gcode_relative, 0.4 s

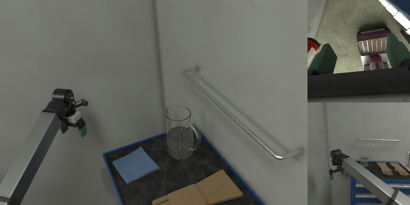R 969 122 1060, 0 0 -100, 0 -100 0, 94. Camera 179 -700 1873, 74 38 -55, 39 -91 -10

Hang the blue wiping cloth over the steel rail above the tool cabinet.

G91 G1 X-2.1 Y-6.0 Z0.0 A0.0 B0.0 C1.5 S54.0
